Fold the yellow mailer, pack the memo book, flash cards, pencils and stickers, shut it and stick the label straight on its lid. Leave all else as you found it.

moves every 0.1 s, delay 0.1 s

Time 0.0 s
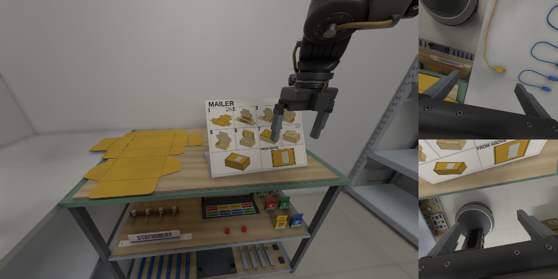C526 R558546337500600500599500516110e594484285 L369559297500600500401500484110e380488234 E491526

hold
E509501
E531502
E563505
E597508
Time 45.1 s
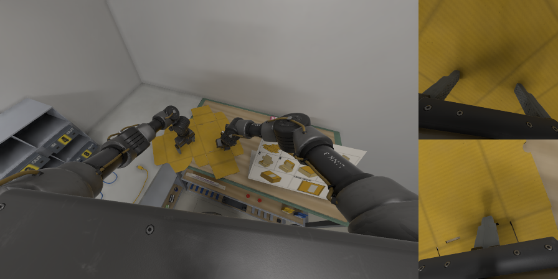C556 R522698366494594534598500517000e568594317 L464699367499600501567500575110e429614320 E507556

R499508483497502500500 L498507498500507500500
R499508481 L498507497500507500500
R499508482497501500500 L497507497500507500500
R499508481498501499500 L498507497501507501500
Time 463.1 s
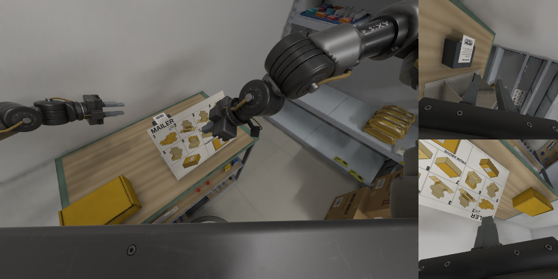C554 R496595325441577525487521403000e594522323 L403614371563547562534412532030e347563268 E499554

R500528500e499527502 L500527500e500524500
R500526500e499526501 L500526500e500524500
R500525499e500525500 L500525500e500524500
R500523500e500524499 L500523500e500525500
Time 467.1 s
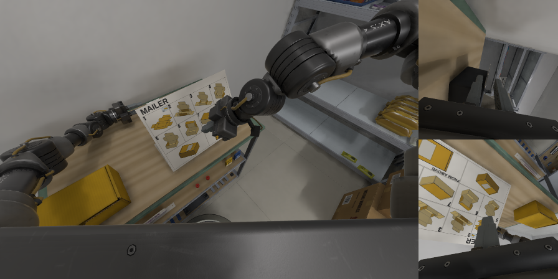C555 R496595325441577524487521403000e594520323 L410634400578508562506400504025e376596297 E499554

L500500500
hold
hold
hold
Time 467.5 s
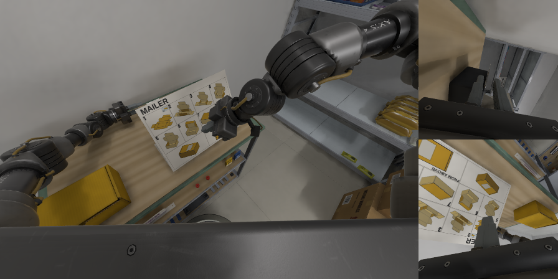C555 R496595325441577524487521403000e594520323 L410634400578508562506400504020e376596297 E499554

hold
hold
L501499500
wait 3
L504500503
L509500507500500500503
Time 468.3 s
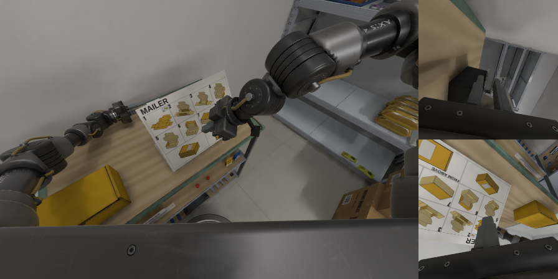C555 R496595325441577524487521403000e594520323 L410634400578508562506400504020e376596297 E499554

L513500510
L513501511500500500494
L513502510
L510502509
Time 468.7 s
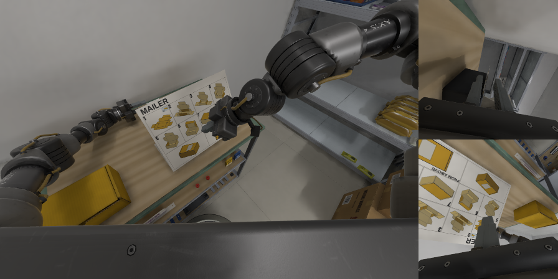C555 R496595325441577524487521403000e593520323 L415635404578508562506400504019e381597301 E499554

L506501506
L503500503
hold
hold
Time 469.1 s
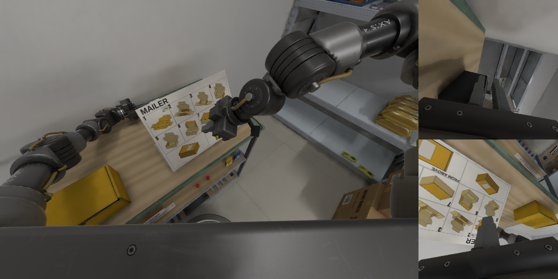C555 R496595325441577524487521403000e593520323 L417635406578508562506400504016e383597302 E499554

hold
hold
hold
L500500500500500500493
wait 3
L500500500500500500497
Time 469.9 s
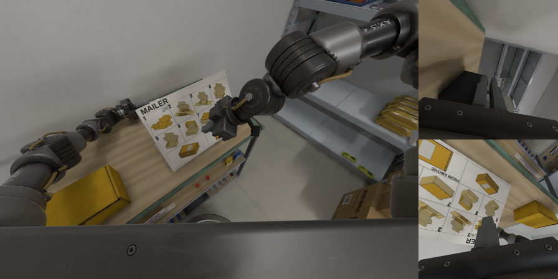C555 R496595325441577524487521403000e594520323 L417635406578508562506400504007e383597302 E499554

hold
hold
hold
hold
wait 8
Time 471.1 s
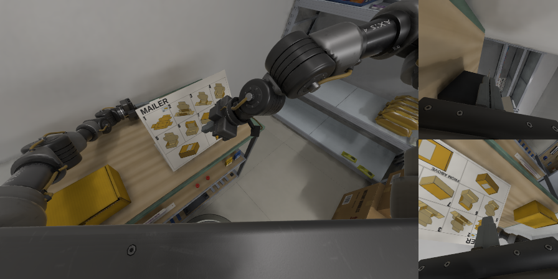C555 R496595325441577524487521403000e593520323 L416635406578507562506400504000e383598303 E499554

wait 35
L500499500
L499497500
L499494501
L499492501
L498492502
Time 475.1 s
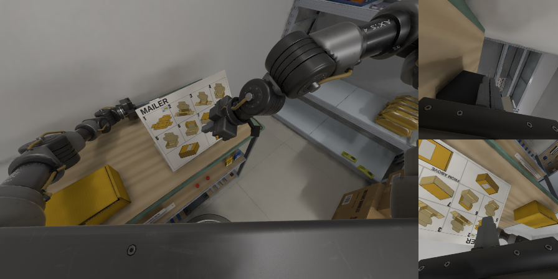C555 R496595325441577524487521403000e593520323 L416633406578508562506400504000e382596302 E499554

L499493501
L500494501
L500493501
L500493501
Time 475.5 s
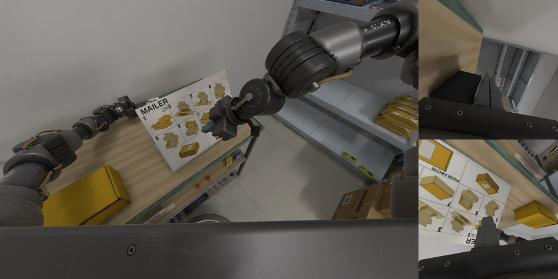C555 R496595325441577524487521403000e594520322 L416631406578508562506400504000e381595302 E499554

L499492501
L499494500
L499496500
hold
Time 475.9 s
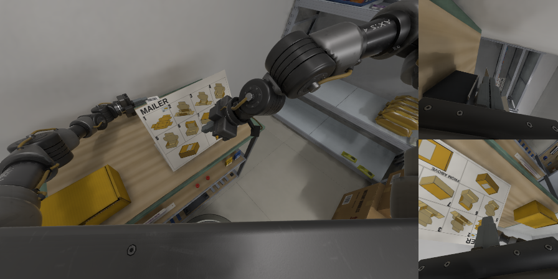C555 R496595325441577524487521403000e594520323 L416628407578508562506400504000e379593302 E499554

L501499500
hold
hold
L499495499499501502500
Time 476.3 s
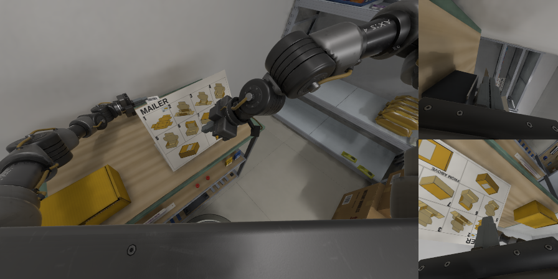C555 R496595325441577524487521403000e593520323 L416628407578508562506400504000e379593302 E499554

L497488497497502504500
L495481496495503506500
L495479495495503507500
L497481491495504507500
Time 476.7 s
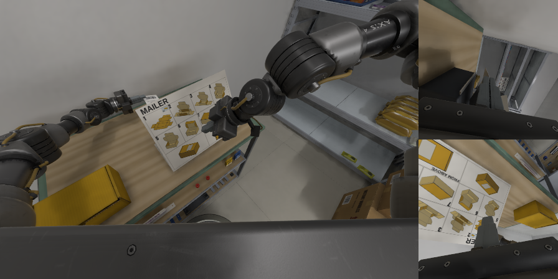C555 R496595325441577524487521403000e594520323 L414622406579516559513401509000e374585301 E499554

L500485485495505507500
L503488481496506507500
L504488480496506507500
L504488480496506507500
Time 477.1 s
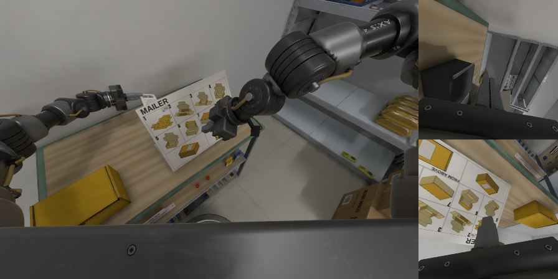C555 R496595325441577524487521403000e594520323 L415617399581527552523404513000e367575298 E499554

L504488480496506507500
L504489480496506507500
L504488480496506507500
L504488480496506507500
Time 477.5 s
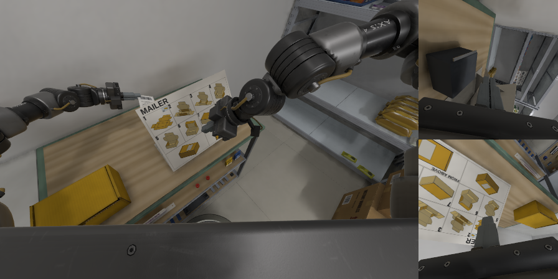C555 R496595325441577524487521403000e594520323 L416613391582537544533407517000e362565295 E499554

L504488481496506507500
L503492485497505505500e497480497
hold
hold
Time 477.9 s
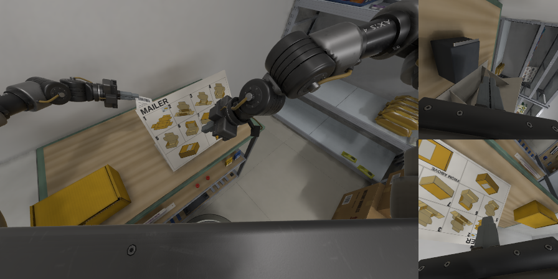C555 R496595325441577525487521403000e593520323 L417610386581544538540410518000e360558294 E499554

hold
L500500500
hold
B500500506
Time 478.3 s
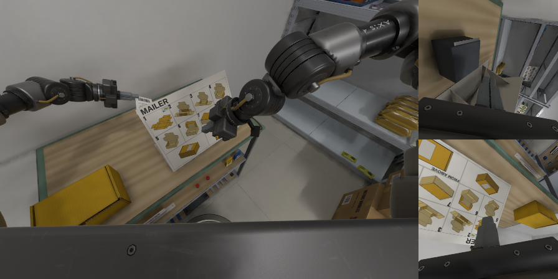C555 R496595325441577524487521403000e594520323 L418610386582544538540410518000e361558294 E499554

B500500518
B500500532
L497500499 B500500543
R497500499 B500500553
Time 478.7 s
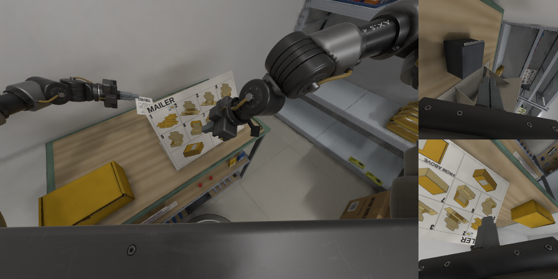C555 R496595325441577524487521403000e593520322 L417610386582544538540410518000e360558294 E499554

L498500499 B500500563
L499500499 B500500570
B500500576
B500500581
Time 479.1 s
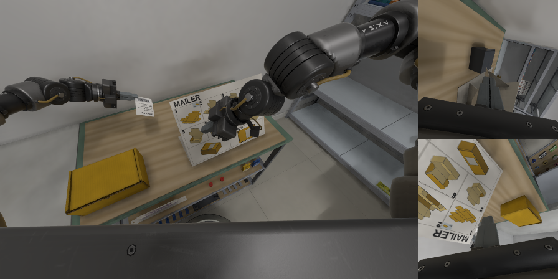C555 R495595325441577524487521403000e593520323 L417610385582544538540410518000e360558293 E499554

L499499499 B500500582
B500500582
B500500578
B500500576
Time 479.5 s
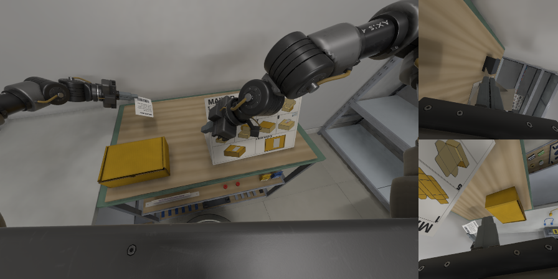C555 R495595325441577524487521403000e593520323 L417610385582544538540410518000e360558293 E499554

B500500568
L501500500 B500500561
L502500500 B500500551
B500500540
